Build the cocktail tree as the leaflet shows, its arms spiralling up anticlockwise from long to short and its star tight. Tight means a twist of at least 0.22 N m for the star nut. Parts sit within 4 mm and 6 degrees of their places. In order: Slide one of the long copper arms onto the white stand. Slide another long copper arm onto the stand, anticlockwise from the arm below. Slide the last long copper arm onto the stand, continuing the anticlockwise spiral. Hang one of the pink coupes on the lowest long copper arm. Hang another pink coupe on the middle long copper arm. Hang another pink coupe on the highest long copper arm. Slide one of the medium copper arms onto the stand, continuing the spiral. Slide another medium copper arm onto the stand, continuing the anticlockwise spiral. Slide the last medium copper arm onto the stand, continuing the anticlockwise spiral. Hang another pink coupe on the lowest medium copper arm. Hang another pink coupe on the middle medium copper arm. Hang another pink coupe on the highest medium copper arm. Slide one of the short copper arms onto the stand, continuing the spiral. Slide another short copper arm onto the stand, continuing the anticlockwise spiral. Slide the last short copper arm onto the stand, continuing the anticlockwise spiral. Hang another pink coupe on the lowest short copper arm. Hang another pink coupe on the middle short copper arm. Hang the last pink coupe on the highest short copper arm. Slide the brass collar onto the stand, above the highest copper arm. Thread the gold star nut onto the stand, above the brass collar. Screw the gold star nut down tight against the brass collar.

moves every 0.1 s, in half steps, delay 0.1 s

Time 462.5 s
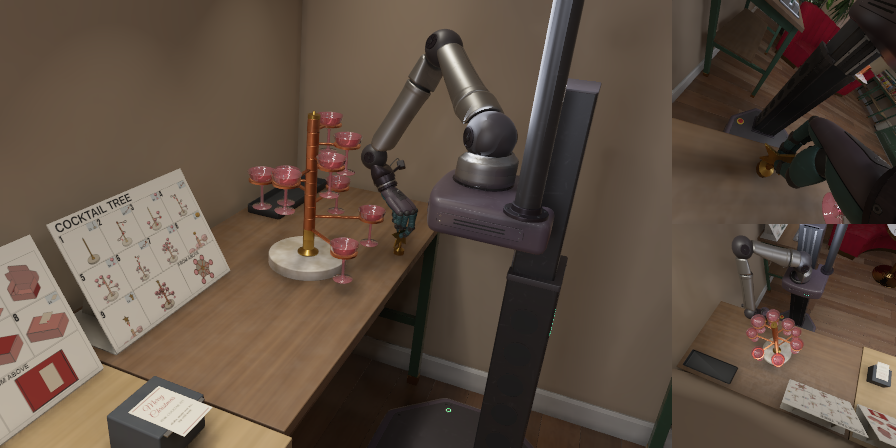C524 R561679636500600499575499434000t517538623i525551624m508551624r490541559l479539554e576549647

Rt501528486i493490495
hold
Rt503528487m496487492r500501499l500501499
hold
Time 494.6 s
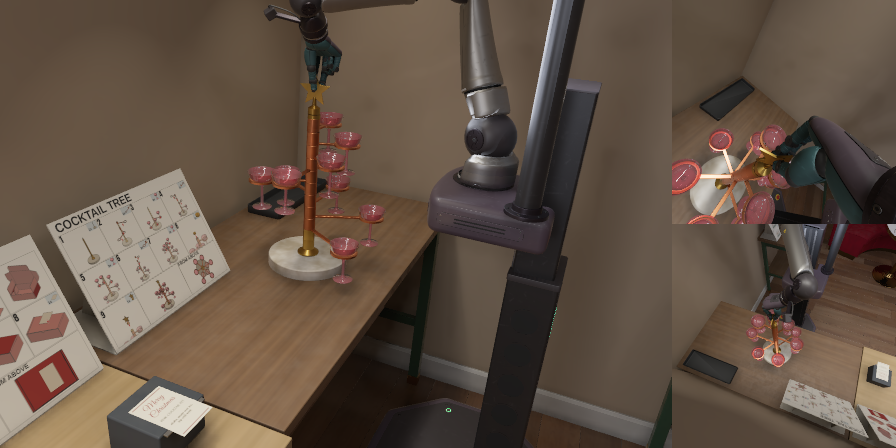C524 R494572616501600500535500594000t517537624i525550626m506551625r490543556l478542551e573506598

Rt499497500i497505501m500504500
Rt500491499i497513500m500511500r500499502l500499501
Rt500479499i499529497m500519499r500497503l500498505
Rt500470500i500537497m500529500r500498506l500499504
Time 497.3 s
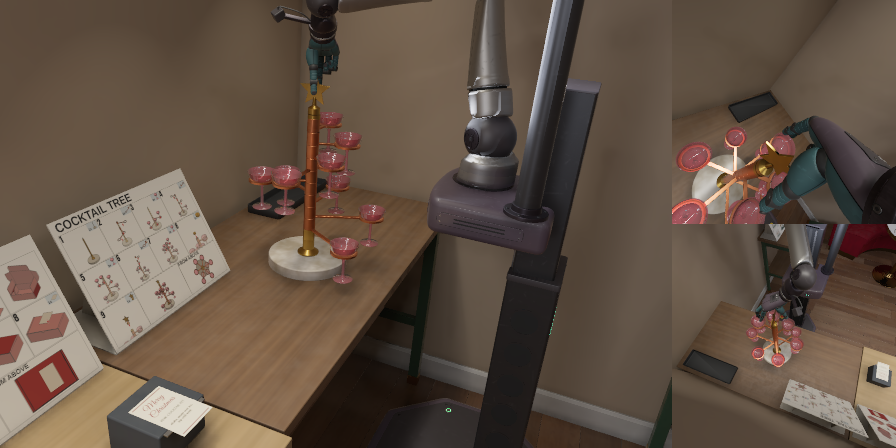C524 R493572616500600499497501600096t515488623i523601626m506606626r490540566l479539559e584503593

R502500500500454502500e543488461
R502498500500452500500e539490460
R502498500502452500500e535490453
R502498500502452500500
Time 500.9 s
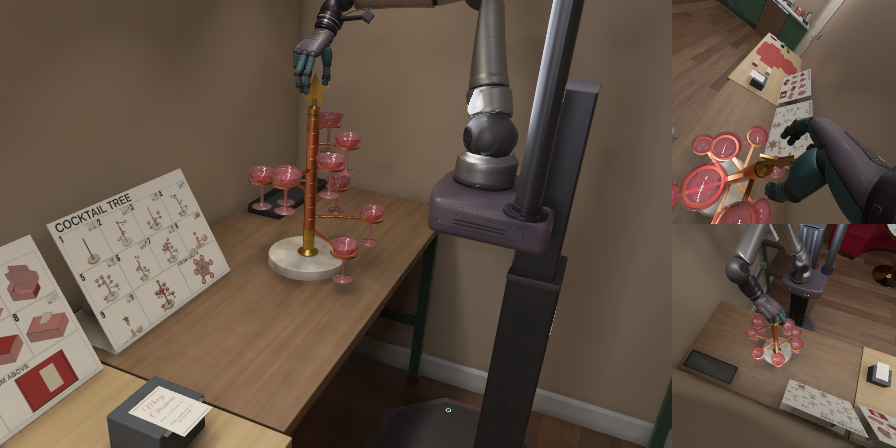C524 R493572615500600499447499415065t515508624i523591626m506585625r490540566l479539560e588511614

R502498499500470500500t500510500i500489500m500488500
R502500499500480500500t500509500i500488500m500495500
R502500499500488500500t500502500i500495500m500496500
Rt500502500i500494500m500498500
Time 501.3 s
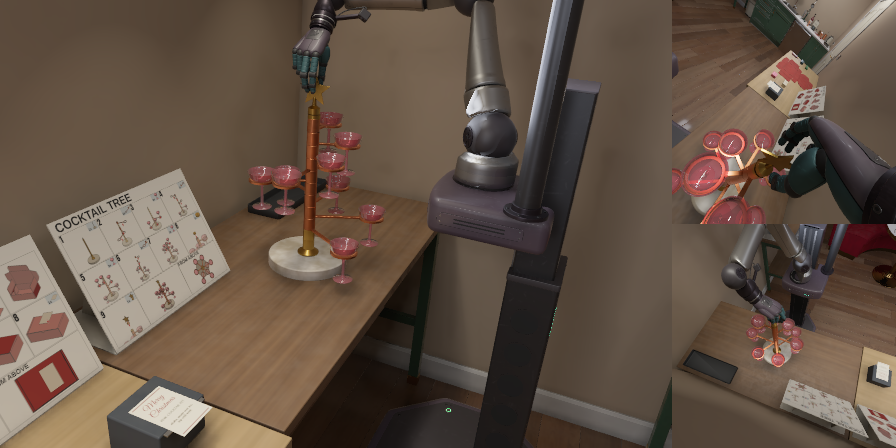C524 R493572614500600499464499407038t515521624i523575626m506572625r490540566l479539560e585514619

Rt500502499i500498499m500497499r500500499l500500499
Rt501510498i500494499m500495499r500500497l500500498
Rt500502500i500498500m500499500r500500499l500500499
Rt500506499i500496499m500497499r500500499l500501499
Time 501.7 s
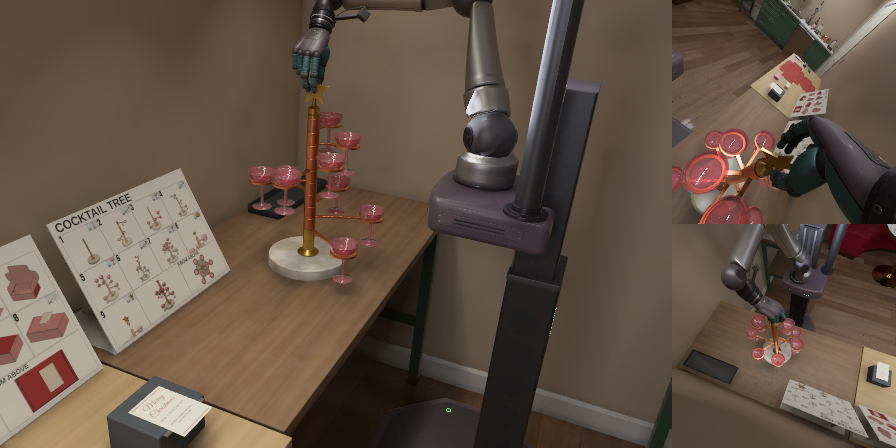C524 R493572614500600499466499406030t515525624i523570625m506569625r490540565l479539559e584515619

Rt499501501i500497501m500496501r500500502l500500501
Ri500496501m500496501
Rt500501501i500497501m500497501
Rt500503501i500494500m500495500
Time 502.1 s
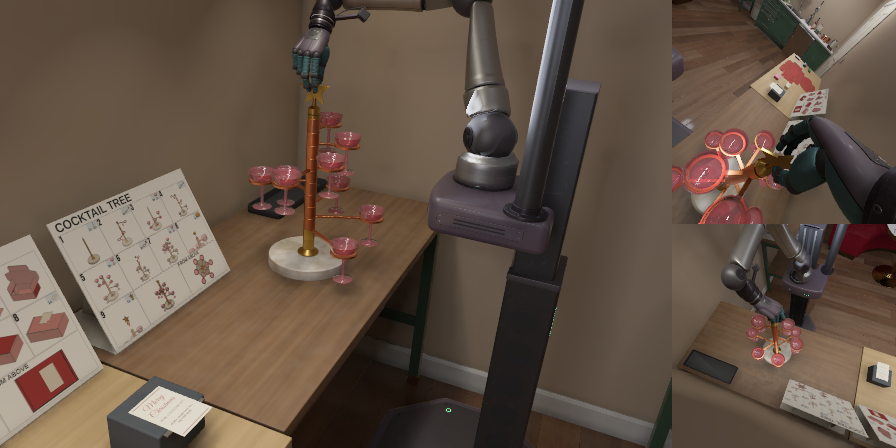C524 R493572614500600499466499406022t515529624i523566626m506565625r490540566l478539559e584515619

Rt500504500i500493499m500495499
Rt500505500i500494500m500495500
Rt500506500i500494500m500495500
Ri500495500m500496500
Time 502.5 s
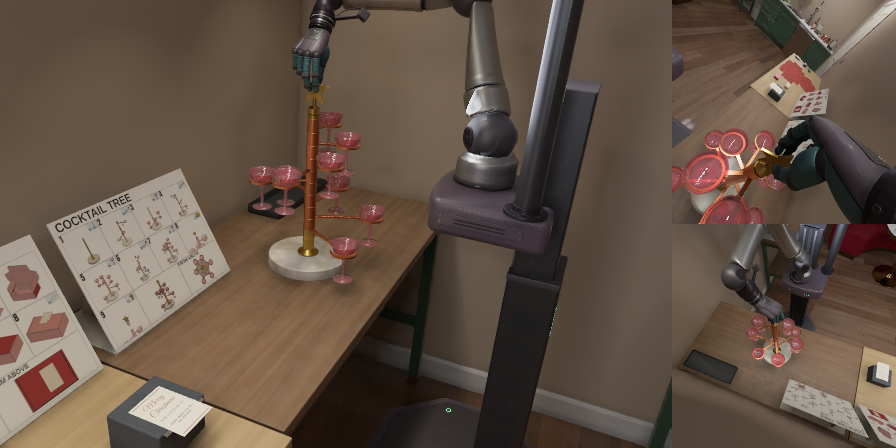C524 R493572614500600499466499406010t515533624i523558626m506559625r490540566l478539560e584515619

Rt500505500i500494500m500495500
Rt500506500i500495500m500495500
Rt500500499m500495500
Rt501508497i499496498m500498498r500500499
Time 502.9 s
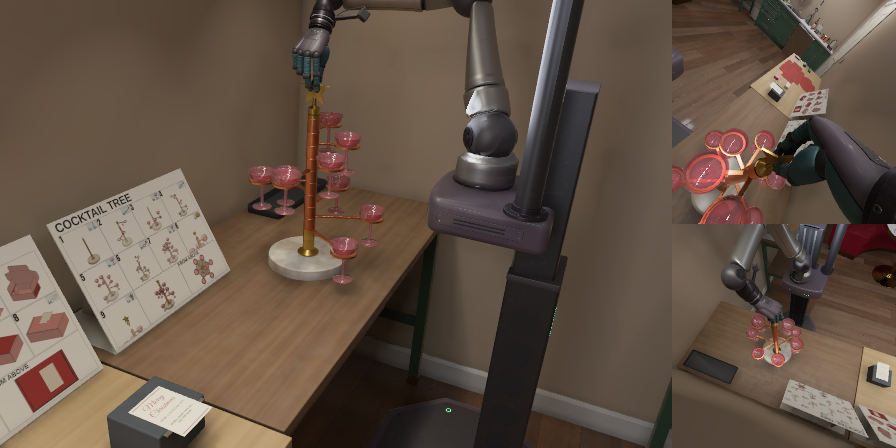C524 R493572615500600499466499406002t515537625i524553626m506554626r490540566l478539560e584515619

Rt502520492i497490495m499493495r500500497l501501498
R504500499500504500500t504532486i496486493m499489493
R502498499500510500500t504532484i496485492m499488492r500500497l501501497
R502498499500520500500i497484493m499487493r500500497
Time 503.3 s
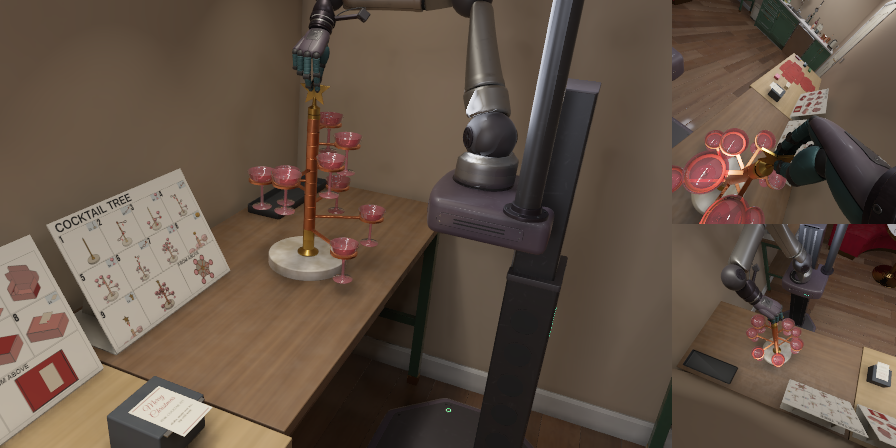C524 R493572615500600499465499406000t515539624i522552625m507553624r490540564l479540558e585514619

R500498498500528500500r500500497l500500498
R502498499500538500500i500484493r500500497l500500498
R501498502500544500500m497489494r500500497l500500498
R500498502500546500500
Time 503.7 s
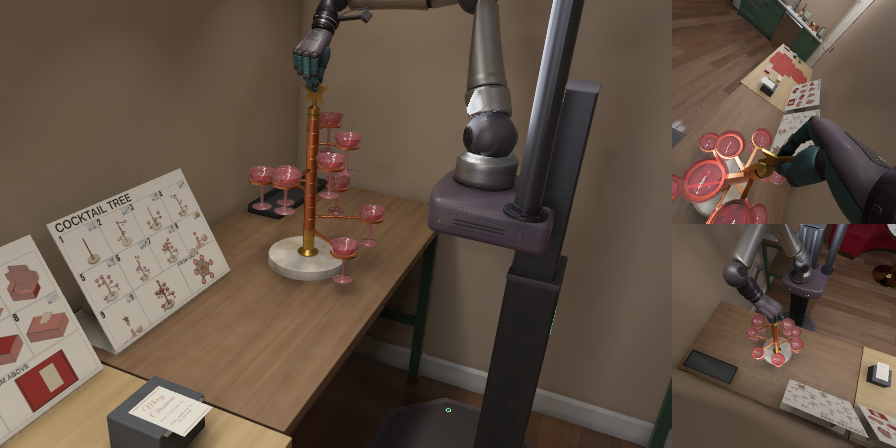C524 R493572614500600499450499414000t514538624i518551625m508552624r490540560l479540555e588511614

R500498500502548500500t505532485m498488493r500501497l500501498
R498498500502548500500
R500498500502550500500
R500498500500548500500m497487493r499501499l500501498
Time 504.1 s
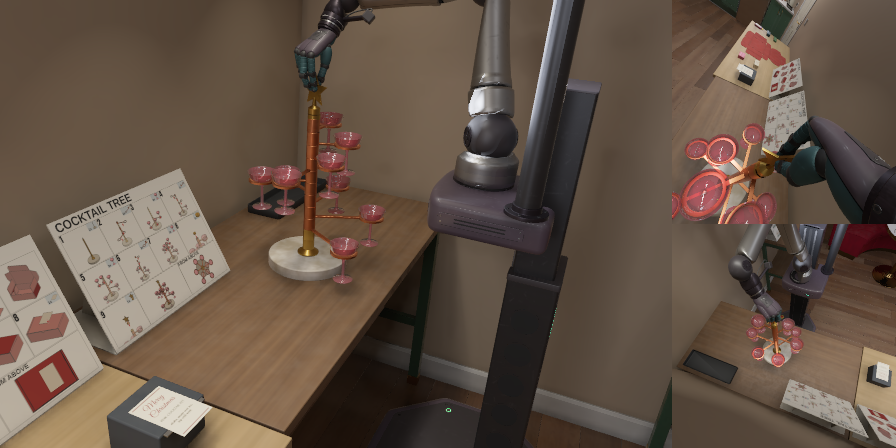C524 R493572614500600499428500431000t514538624i519551625m508552624r490541557l479541553e592506605

R500498500500548500500
R500498500500548500500
R500498500500548500500t504532484m497487492r500501499
R502498500500548500500
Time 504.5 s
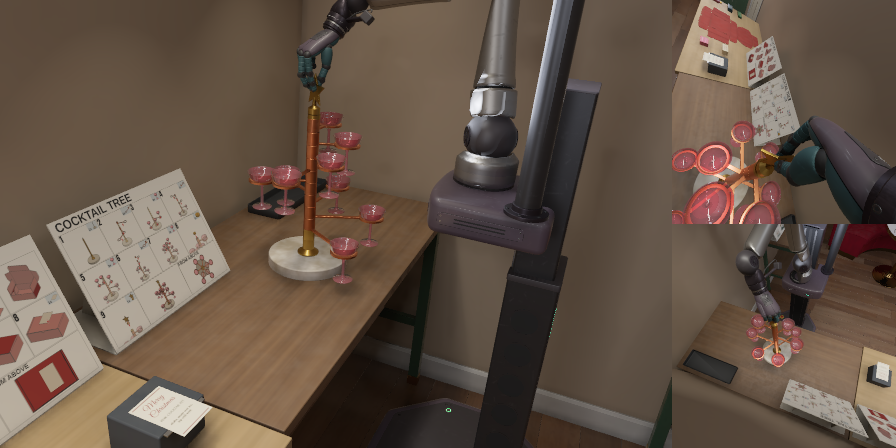C524 R493572615500600499411500454000t514538624i519551625m508552624r490542557l478542551e594502594

R501498502502548500500
R501496502502550500500i500483492m503491495
R501496502502550500500
R501496502500548500500t503532484i499484492r500501500
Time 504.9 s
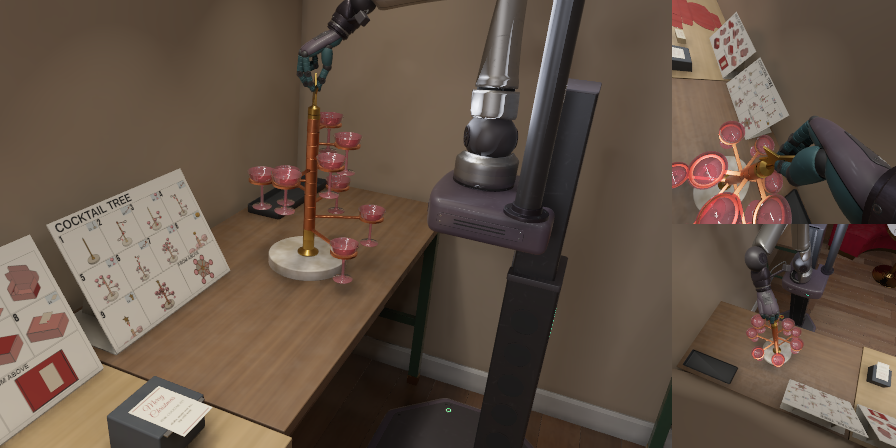C524 R493572615500600499403500478000t514538624i520552625m502551624r490543556l478542551e595500584

R502496500500548500500i496489495m500489494
R502496500500548500500i495491496m500487493
R502496500500548500500
R501496502500548500500i496489495
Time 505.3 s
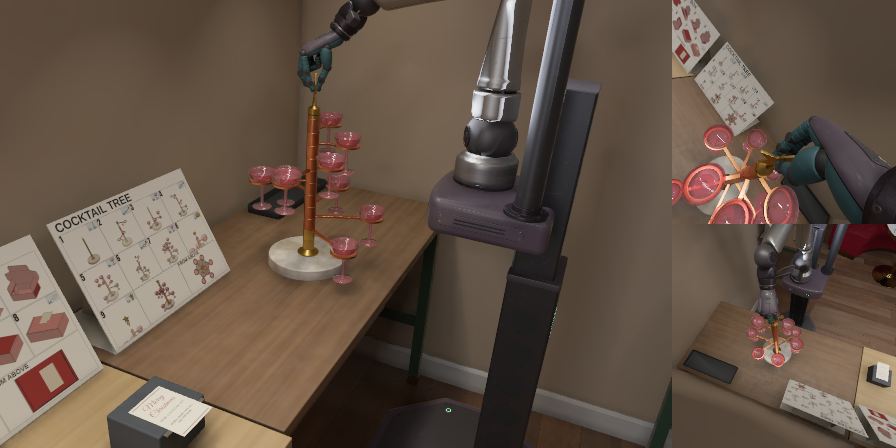C524 R493572615500600499400500510000t514539624i524551625m507553625r490543556l478542551e595499572

R502496500500548500500t504531485i497488495m497485492
R501498502502548500500
R503498503500548500500
R503498505500548500500t505531485m501487493
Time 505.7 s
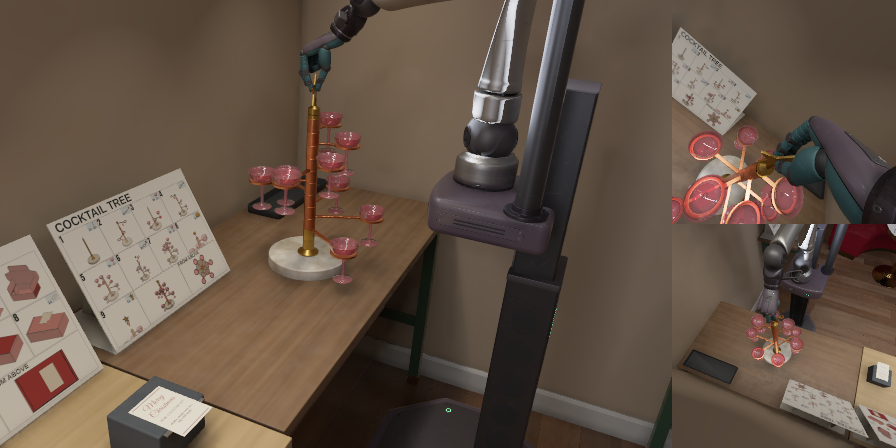C524 R493572615500600499406500534000t513539624i524551625m504553625r490543556l478542551e595499568

R505498505500550500500
R505498503500550500500i496488494m503489494e497500489
R505496503500550500500
R505498503500548498500
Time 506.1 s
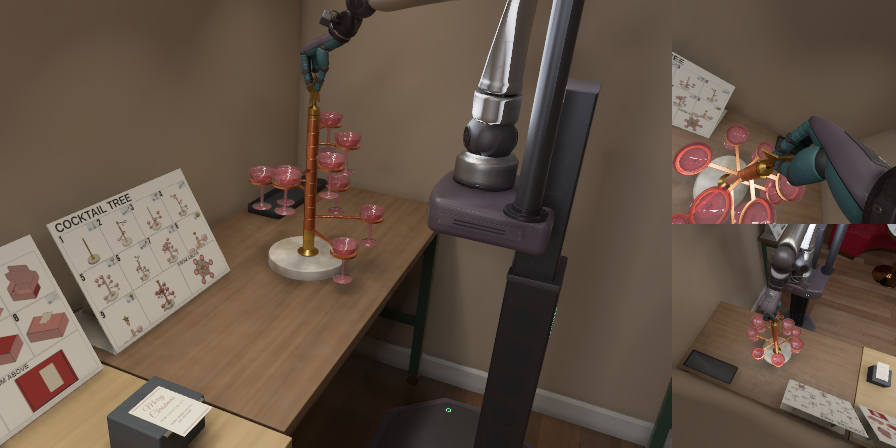C524 R493572615500600499419500559000t514539624i524551626m502553624r490543556l478542551e595499566

R504498501500548498500i496487494m501487493
R504498501500548500500
R503496503500550500500
R505496503500550500500
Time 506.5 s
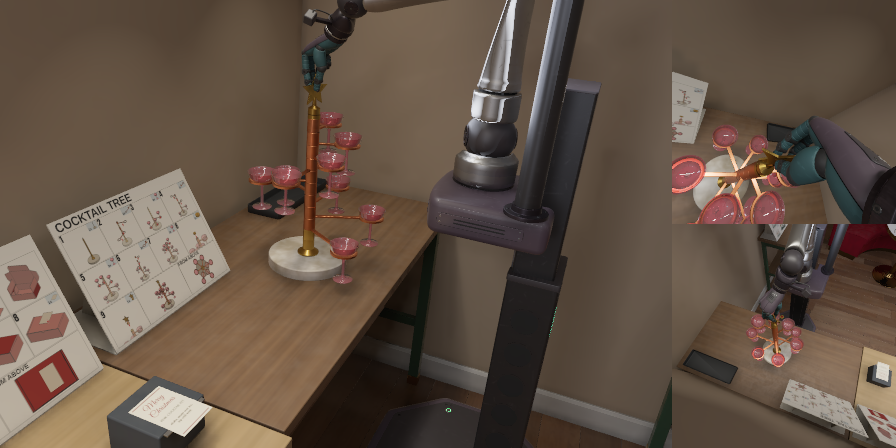C524 R493572615501600499439501579000t514539624i525551625m501553625r490543556l478542551e595499572

R505498503500550500500i495485493
R506498501502550500500
R506498501500548500500
R505498503500548500500
